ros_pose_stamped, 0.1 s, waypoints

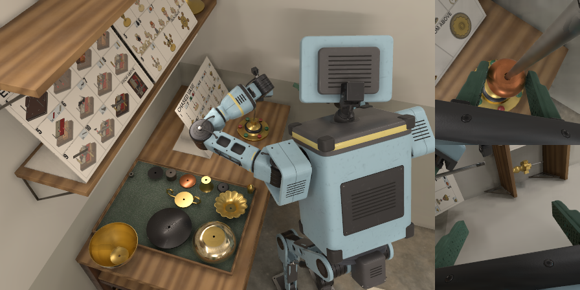R 477 -34 341, 62 70 34, -23 -25 94, 110. L 550 141 224, 61 -17 -78, -28 -96 0, 48. Base. Camera -591 700 1274, 64 -21 -74, -32 -95 -1
right_pose: {position: {x: 0.4768, y: -0.0342, z: 0.3411}, orientation: {x: 0.204, y: 0.537, z: 0.765, w: 0.291}}
right_gripper: {position: 0.1096}
left_pose: {position: {x: 0.5500, y: 0.1411, z: 0.2239}, orientation: {x: 0.933, y: -0.131, z: 0.331, w: 0.047}}
left_gripper: {position: 0.0484}
base: {forward: 0.0000, left: 0.0000, turn_left: 0.000}

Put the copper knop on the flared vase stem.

right_pose: {position: {x: 0.4766, y: -0.0342, z: 0.3410}, orientation: {x: 0.204, y: 0.537, z: 0.765, w: 0.291}}
left_pose: {position: {x: 0.5500, y: 0.1410, z: 0.2051}, orientation: {x: 0.934, y: -0.124, z: 0.332, w: 0.045}}
left_gripper: {position: 0.0384}
base: {forward: 0.0001, left: 0.0000, turn_left: -0.001}
